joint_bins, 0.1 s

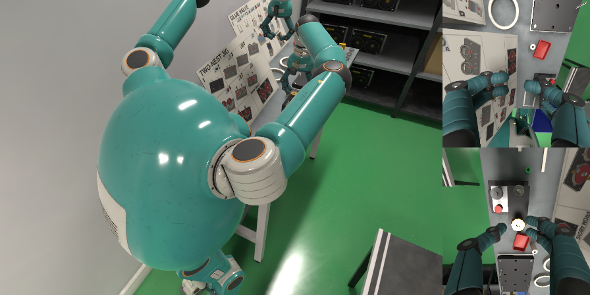R joints 108 13 -76 49 97 -91 -58, 527 88 996, -1 2 -100, -44 90 2, 32, tips 0 -25 146, 12 24 146, -12 24 146. L joints 118 54 -100 56 -62 93 -45, 587 263 1111, -2 0 -100, 37 -93 0, 22, tips 0 20 129, 12 -19 130, -12 -19 130. Torso joints 475. Base. Camera -222 -502 1619, 40 59 -70, 80 -60 -4

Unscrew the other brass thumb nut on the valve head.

128 128 129 129 127 128 171 63 128 128 128 128 128 128 128 128 128 128 128 128 128 128 128 128 45 128 128 128 128 128 128 128 128 128 128 128 128 128
